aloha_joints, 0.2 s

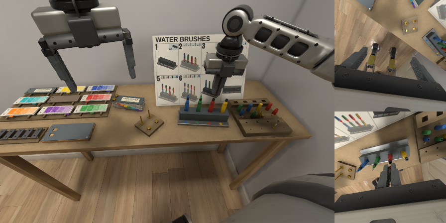R joints 74 71 -63 107 88 -103 62, 406 -355 156, 0 0 -100, -47 -88 0, 6. L joints 109 10 -80 85 107 -104 79, 403 -15 292, 0 0 -100, 0 -100 0, 110. Torso joints 372. Camera 114 -33 448, 65 -29 -71, -41 -91 0
[1.894, 0.169, -1.393, 1.476, 1.876, -1.822, 1.375, 1.00, 1.285, 1.234, -1.096, 1.861, 1.539, -1.794, 1.087, 0.05, 0.372]

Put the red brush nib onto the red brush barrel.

[1.894, 0.170, -1.393, 1.476, 1.876, -1.822, 1.375, 1.00, 1.272, 1.236, -1.100, 1.863, 1.531, -1.778, 1.086, 0.00, 0.372]
